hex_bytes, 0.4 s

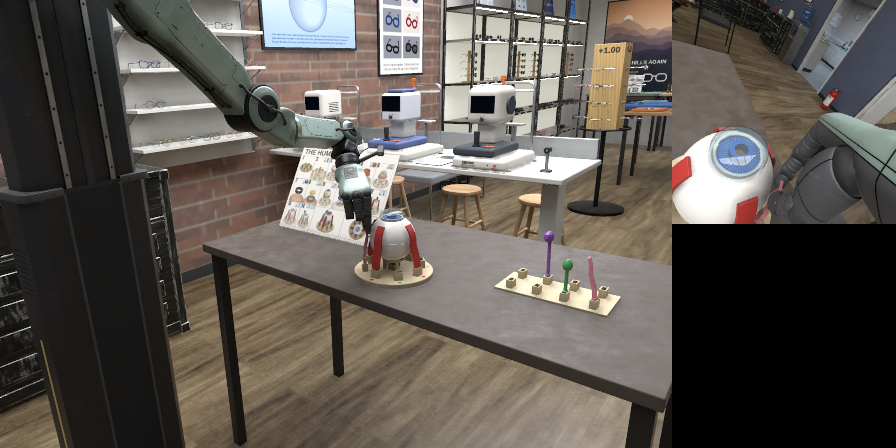R 63 379 1226, 13 99 -5, 2 -5 -100, 1, tips 20 41 148, 22 67 151, 8 54 76, -13 51 68. Base. Camera 1314, -1 29 96, 100 4 0

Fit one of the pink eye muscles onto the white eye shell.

7E57F98A6800800800FFF7DF75B8387E58B284C800800800800800800800800800
